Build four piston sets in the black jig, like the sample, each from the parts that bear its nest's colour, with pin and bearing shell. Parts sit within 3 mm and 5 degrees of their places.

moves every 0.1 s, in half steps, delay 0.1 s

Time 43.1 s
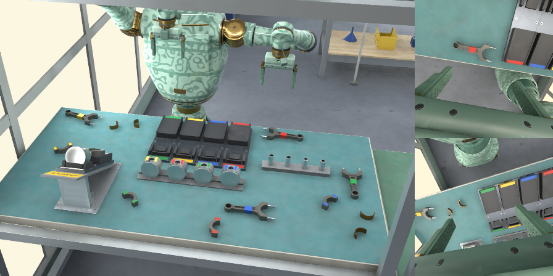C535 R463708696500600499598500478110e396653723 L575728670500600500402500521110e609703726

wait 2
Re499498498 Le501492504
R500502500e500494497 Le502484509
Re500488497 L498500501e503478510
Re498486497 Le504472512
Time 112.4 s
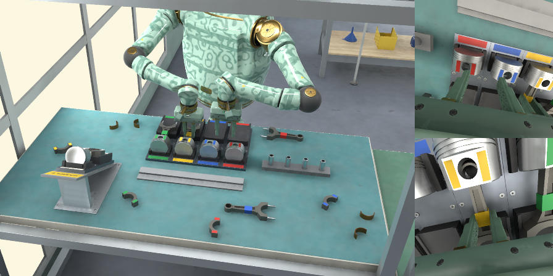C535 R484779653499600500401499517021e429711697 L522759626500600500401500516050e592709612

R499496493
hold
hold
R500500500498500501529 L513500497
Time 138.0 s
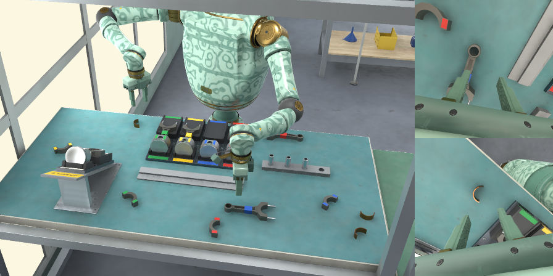C535 R430759688501600500576500565051e394688748 L534773561501600502504498600050e579723616

L524512469497512500500
L514506482
L504502492497502500500
hold
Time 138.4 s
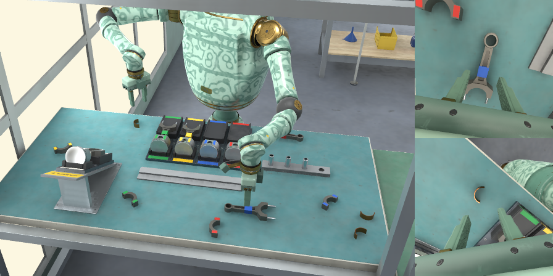C535 R430759688500600500576500565051e394688748 L540776554501600502513498599050e577722615

L500498500
hold
L500500500500500500503
L501504502
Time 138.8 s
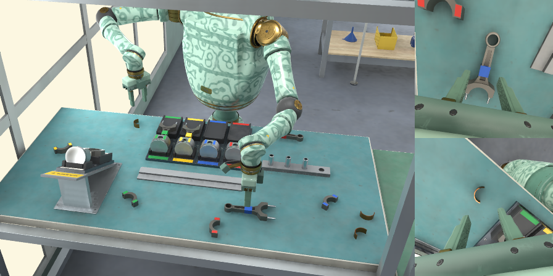C535 R430759688500600500576500565051e394688748 L540776553501600501513499599050e577722615

L501508502
L504518502
L507530502
L510536503
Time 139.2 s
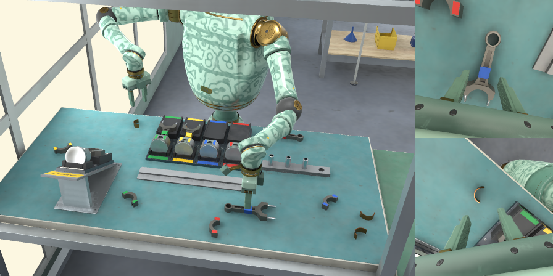C535 R430759688500600500576500565051e394688748 L541779553501600501513499599053e577722615

L510540503
L504536502
L500528500
L500518500
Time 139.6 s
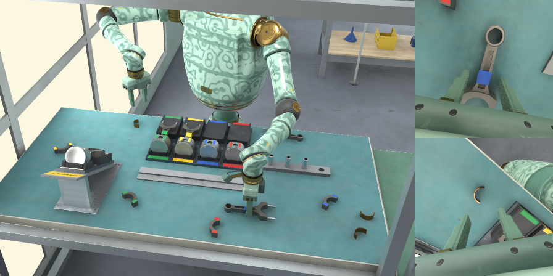C535 R430759688500600500576500565051e394688748 L542787554501600501513499599053e576724616

L500510500
hold
hold
hold
L500500500500500500460
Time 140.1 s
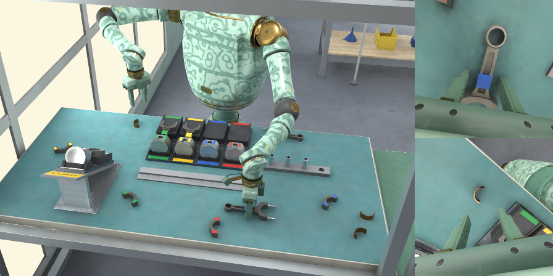C535 R430759688500600500576500565051e394688748 L542789554501600501513499599053e575725617

L500500500500500500460
L500498500500500500462
hold
hold
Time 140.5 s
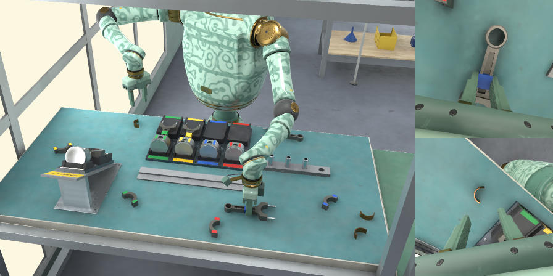C535 R430759688500600500576500565051e394688748 L542790554501600501513499599021e575725616

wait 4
L500496500
hold
hold
hold
L501484502
L501470502
L501448502
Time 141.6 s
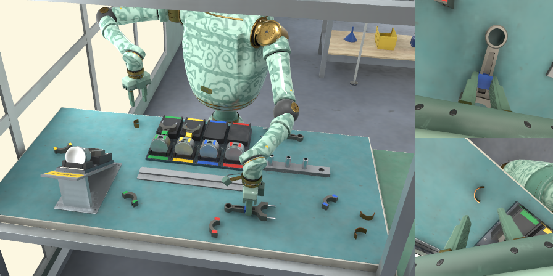C535 R430759688500600500576500565051e394688748 L542789554501600501513499599021e576725616

L500426503
L500420503498500501500
L500430503
L501450502
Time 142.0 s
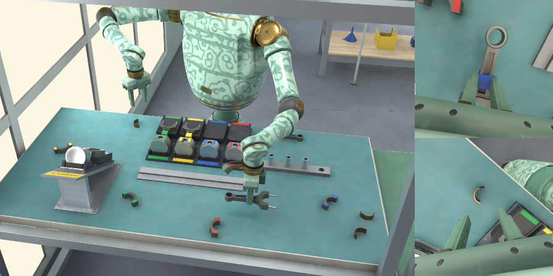C535 R430759688500600500576500565051e394688748 L542775554501600500513500599021e580722615

L500470500
L500484500
hold
L501496502
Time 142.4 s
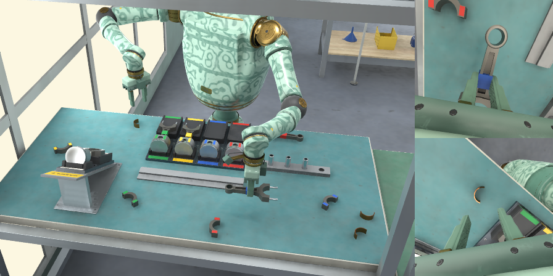C535 R430759688500600500576500565051e394688748 L542768553500600500513500599021e581720614

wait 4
L500498503
hold
hold
hold
B500498503
B499493513
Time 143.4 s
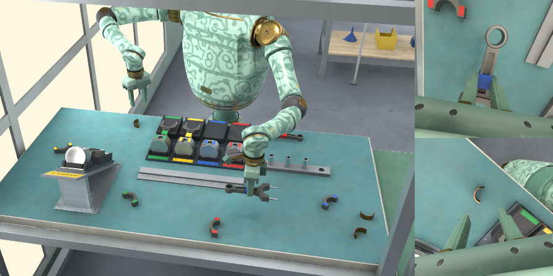C535 R430759688500600500576500565051e394688748 L542768554500600500513500599021e581720614

B498484528
B498476542
B498469553
B497463562
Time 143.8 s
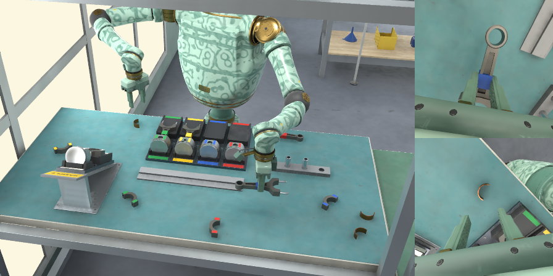C535 R428759684500600500569500572051e388688742 L553768562500600500503500600021e585720623

B497460569
B498458572
B498458572
B497460569
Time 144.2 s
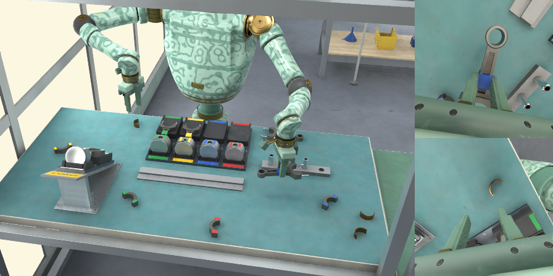C535 R426759676500600500553500585051e375688725 L573768583500600500482500598021e592720648

B497464561
B498469552
B498476540
B498485526
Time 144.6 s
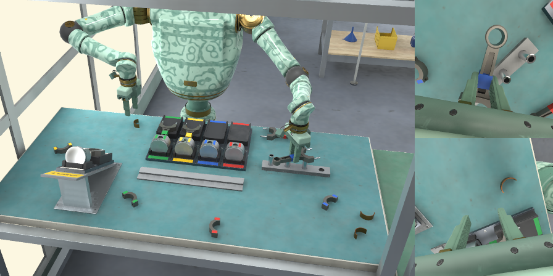C535 R425759669500600500537500593051e365688707 L586768603500600500465500594021e593720672

B499494512
hold
hold
hold
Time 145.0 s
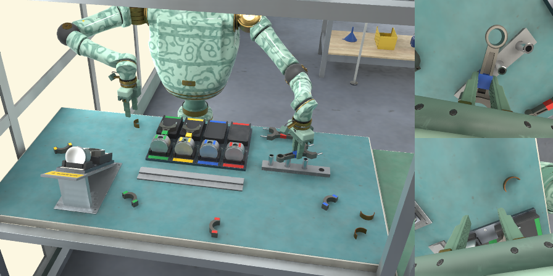C535 R425759667500600500534500594051e364688702 L589768607500600500462500592021e593720679

hold
hold
hold
L491494507500496500500
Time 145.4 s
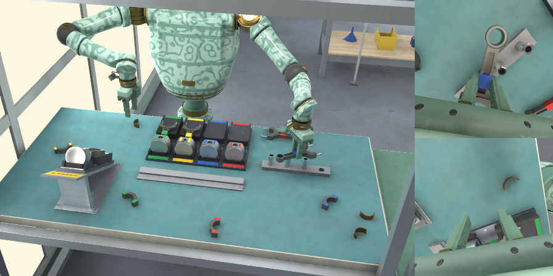C535 R425759667500600500534500594051e364688702 L589768607500600500462500592021e593720679

L477490516500492500500
L459484529500486500500
L442478543501478502500
L428474554503472500500
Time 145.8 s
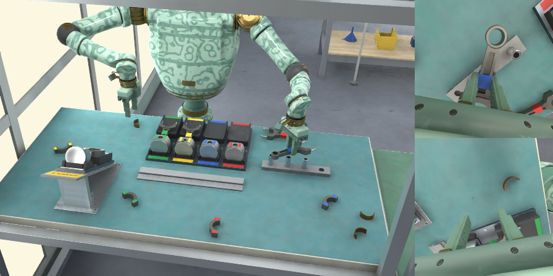C535 R425759667500600500534500594051e364688702 L582766611501600500454501589021e595720681

L419474559503470500500
L414476559501470502500
L414478559501468502500e509494505
L414484562502468503500
